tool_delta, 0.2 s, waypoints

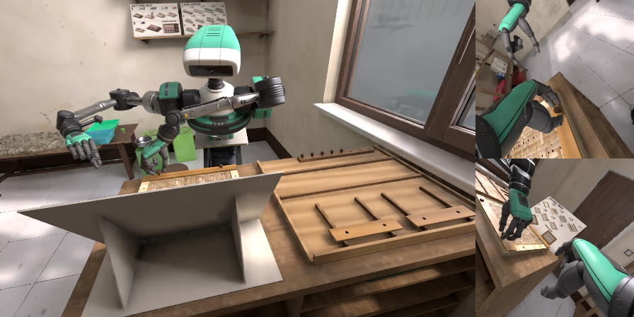R -510 363 643, 35 88 -33, 63 -48 -60, 50, tips 15 2 124, 15 91 125, 6 44 74, -9 40 66, -21 40 59. L -322 424 683, 3 100 -4, 98 -2 19, 23, tips 15 -28 124, 24 -65 125, 6 -66 125, -10 -41 61, -22 -40 55. Base. Camera 476, -2 49 87, 100 4 0

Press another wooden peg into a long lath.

R500500500500500500499t500500500i500500500m500500500r500500500l500500500 L500500497500500500501t500500500i500500501m501500500r500500502l500500503 B500500500
